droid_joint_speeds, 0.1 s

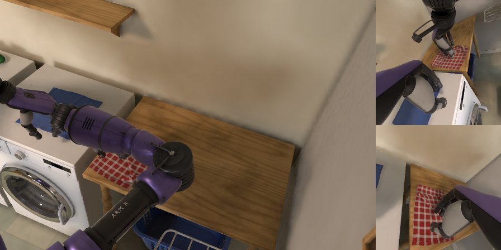R joints 104 24 -100 110 62 -101 121, 750 -145 90, 2 0 -100, 80 -60 2, 40, tips 26 49 218, 36 115 220, 7 115 219, -22 116 213, -48 119 191. L joints 99 46 -89 119 75 -60 33, 688 130 134, 0 0 -100, -71 71 0, 40, tips 26 -49 217, 36 -115 220, 7 -115 219, -22 -116 213, -48 -120 191. Torso joints 375. Camera -44 -713 1222, 68 19 -70, 36 -93 9

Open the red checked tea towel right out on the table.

[0.20, -0.23, -0.21, 0.08, 0.29, 0.01, 0.46, 0.76, 0.000, 0.000, 0.000, 0.000, 0.000, 0.000, 0.000, 0.000, 0.000, 0.000, 0.000, 0.000, 0.000, 0.000, 0.000, 0.02, 0.00, 0.01, 0.00, 0.02, -0.01, 0.00, 0.76, 0.000, 0.000, 0.000, 0.000, 0.000, 0.000, 0.000, 0.000, 0.000, 0.000, 0.000, 0.000, 0.000, 0.000, 0.000, -0.012]
